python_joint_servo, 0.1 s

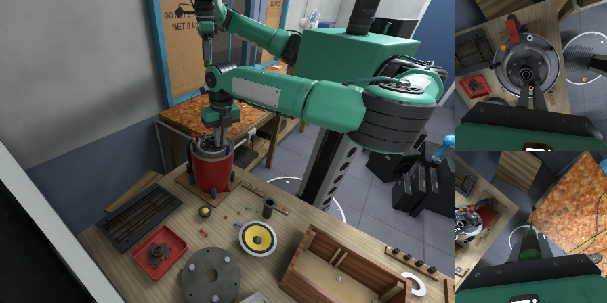R joints 115 57 -88 110 111 -106 -109, 499 -296 401, 0 0 -100, -26 -97 0, 29. L joints 97 20 -95 93 -85 86 161, 591 23 219, 1 -1 -100, -100 2 -1, 9. Torso joints 605. Base. Camera 837 516 602, -39 -69 -61, -88 46 4
right.servo_j([2.004, 1.003, -1.542, 1.924, 1.932, -1.855, -1.907])
right.gripper.move(0.029)
left.servo_j([1.687, 0.355, -1.659, 1.618, -1.477, 1.507, 2.802])
left.gripper.move(0.009)
torso.move(0.605)
base.move(0.000, 0.000, 0.000)

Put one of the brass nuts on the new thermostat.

right.gripper.move(0.000)
left.servo_j([1.678, 0.353, -1.649, 1.614, -1.477, 1.523, 2.501])
left.gripper.move(0.000)
